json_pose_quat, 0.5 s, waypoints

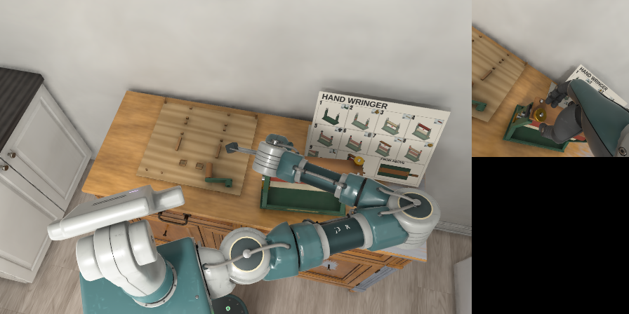R 371 -350 285, 0 -1 -100, 83 -56 0, 38, tips 15 20 124, 23 73 125, 7 73 125, -10 40 66, -22 39 59. Base. Camera -107 -113 1256, 47 -13 -88, -30 -95 -2
{"arm": {"position": [0.371, -0.350, 0.285], "rotation": [0.003, 0.884, 0.467, -0.003], "gripper": 0.038, "thumb": [0.015, 0.020, 0.124], "index": [0.023, 0.073, 0.125], "middle": [0.007, 0.073, 0.125], "ring": [-0.010, 0.040, 0.066], "little": [-0.022, 0.039, 0.059]}, "base": [0.000, 0.000, 0.000]}

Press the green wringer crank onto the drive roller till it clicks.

{"arm": {"position": [0.372, -0.350, 0.286], "rotation": [-0.002, 0.884, 0.467, -0.001], "thumb": [0.015, 0.019, 0.124], "ring": [-0.010, 0.040, 0.065], "little": [-0.021, 0.039, 0.059]}}
